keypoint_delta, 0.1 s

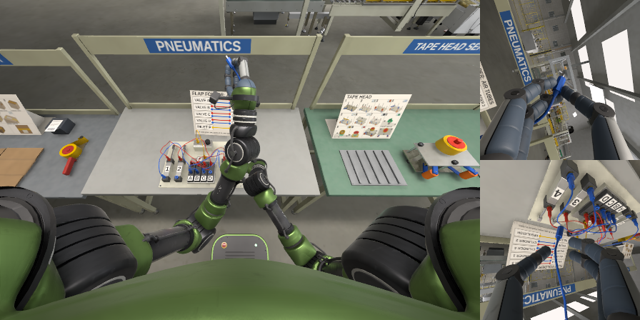R 20 697 392, -43 67 61, -82 -1 -58, 27, tips 0 -23 146, 12 21 146, -12 21 147. L -17 253 445, -22 -17 96, 34 -94 -9, 0, tips 0 9 144, 12 -13 147, -12 -1 144. Base. Head 0 60. Camera 937, 0 87 50, 100 0 0

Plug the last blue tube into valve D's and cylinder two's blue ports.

R498501501497499497505499503t500500500i500500500m500501500 L499501500t500487494i500514494m500506497 B500500500
